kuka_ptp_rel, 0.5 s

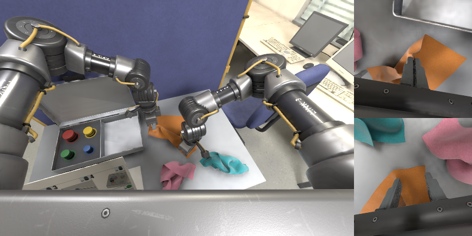R joints 82 4 -115 114 -70 -17 150, 357 -60 37, 0 0 -100, -75 66 0, 48. L joints 96 14 -120 103 -59 8 102, 454 113 98, -14 -4 -99, 96 25 -15, 2. Torso joints 785. Base. Head 0 56. Camera 121 0 669, 56 0 -83, 0 -100 0

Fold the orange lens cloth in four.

R: PTP_REL {A1 -2.73, A2 -0.19, A3 -1.33, A4 -2.72, A5 1.14, A6 -2.17, A7 -2.05}
L: PTP_REL {A1 0.01, A2 0.05, A3 0.00, A4 0.06, A5 0.01, A6 -0.03, A7 0.00}
L: GRIP(0.0)
